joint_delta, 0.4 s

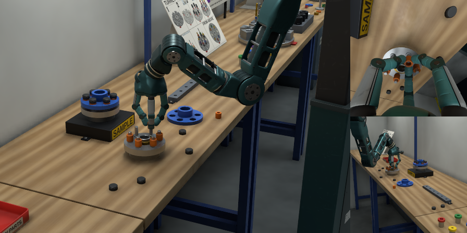R joints -57 14 115 -28 -98 -145, 338 300 83, 0 0 -100, -98 -18 0, 14, tips 0 -15 152, 13 8 152, -13 8 152. Torso joints 725. Base. Camera -645 1513 760, 55 -74 -39, -80 -60 1

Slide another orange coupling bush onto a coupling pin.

R498486477501532518486t500503498i496498498m504498498 B500500500
